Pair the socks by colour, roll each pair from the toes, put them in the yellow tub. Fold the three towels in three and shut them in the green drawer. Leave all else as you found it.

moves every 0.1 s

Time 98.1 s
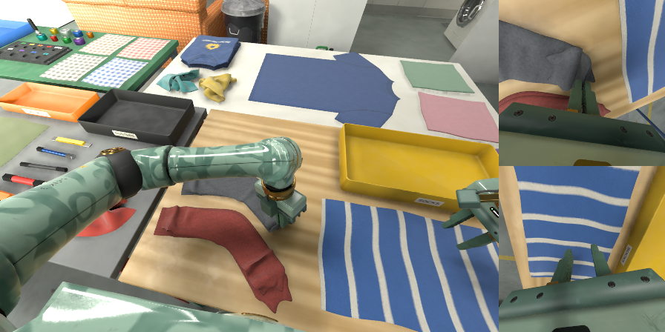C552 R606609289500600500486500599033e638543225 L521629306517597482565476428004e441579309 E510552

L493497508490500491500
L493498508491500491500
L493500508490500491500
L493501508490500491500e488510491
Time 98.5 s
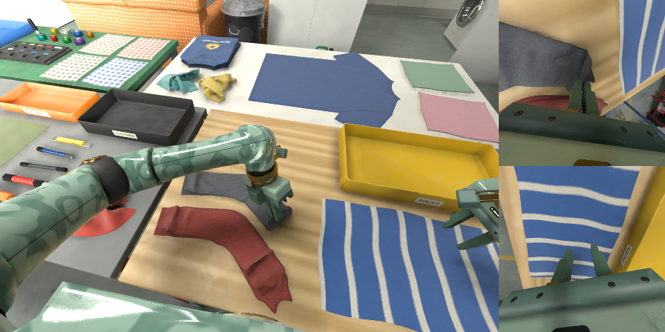C552 R606609289500600500486500599033e638543225 L518628309530590468560456433004e433582307 E510552

L493502508491500491500
L493502507492500493500
L494503506492500494500
L495505506493500494500
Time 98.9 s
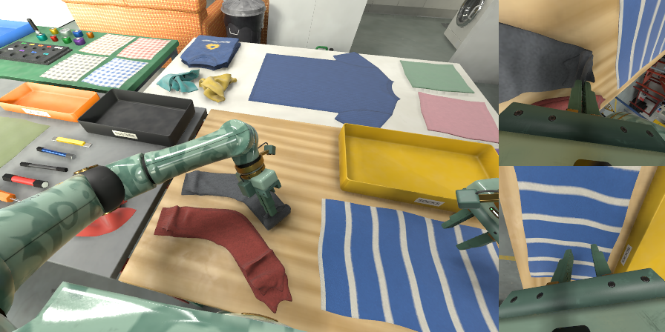C552 R606609289500600500486500599033e638543225 L516630313539581456554442439004e430585304 E510552

L495506507494499494500
L494507506494499494500
L495507505495500495500
L496506504496500496500
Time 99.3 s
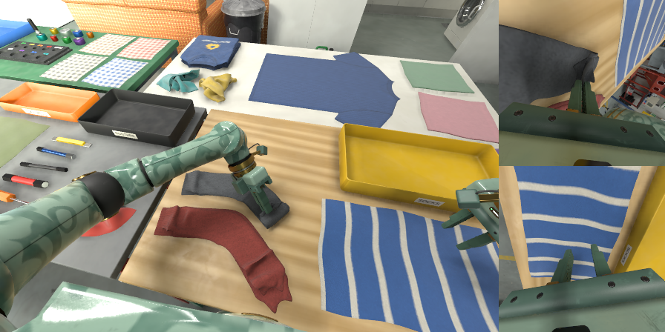C552 R606609289500600500486500599033e638543225 L514633315546574450549432445004e429588302 E510552

L498504503
L498502501499500499500
hold
hold
L500500500
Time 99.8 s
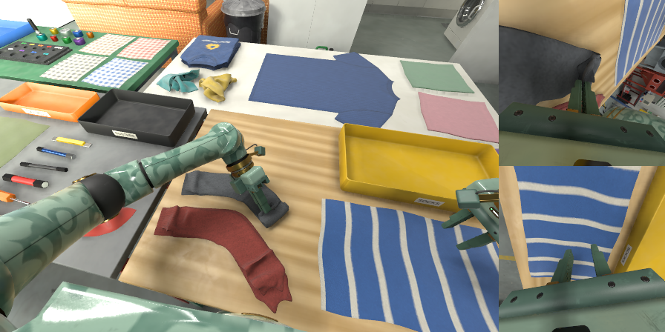C552 R606609289500600500486500599033e638543225 L513633316547572449548431446004e429588301 E510552

L501500499500500500516
L502497497
L503495496
L502496497
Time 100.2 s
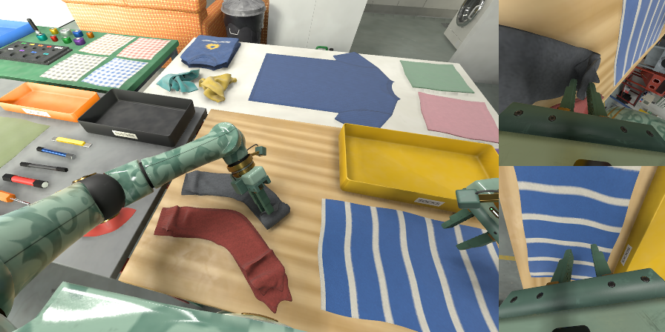C552 R606609289500600500486500599033e638543225 L514633315547572449548431446020e429588301 E510552

L501498499
hold
hold
hold
hold
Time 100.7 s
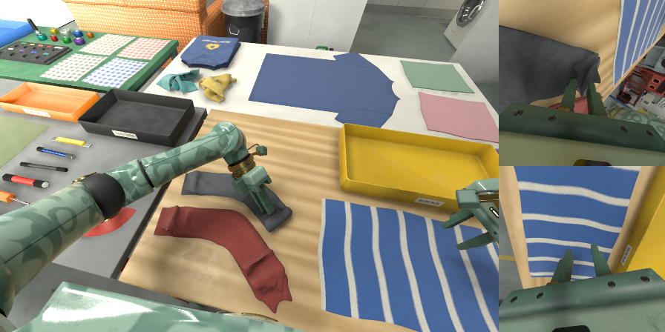C552 R606609289500600500486500599033e638543225 L514632315547572449548431446020e429588301 E510552

L495497505
L491494510
L489492512
L489491510
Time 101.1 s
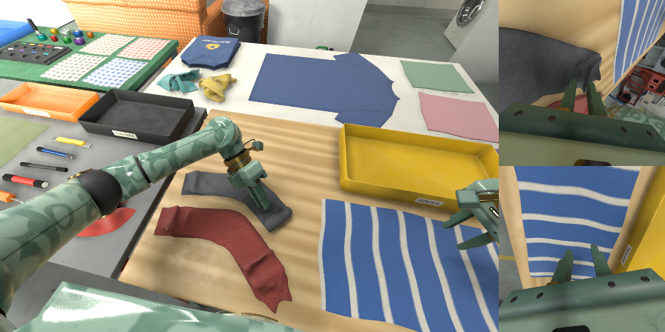C552 R606609289500600500486500599033e638543225 L511630319547572449548431446020e428586303 E510552

L492489507501500501500
L496487504502500502500
L499485501505500505500
L501483499509500509500
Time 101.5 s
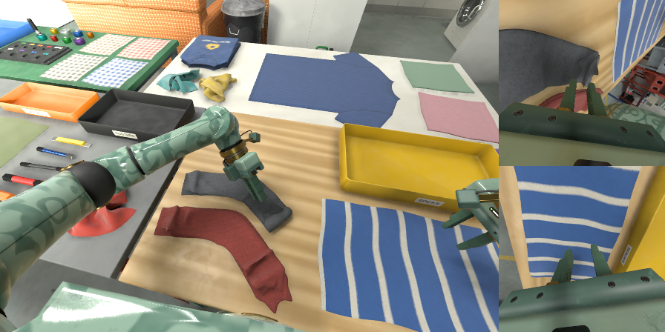C552 R606609289500600500486500599033e638543225 L509624321544576452551435443020e425582305 E510552

L501485498512500511500
L502488498513500512500
L503494497512500511500
L504499496511500510500
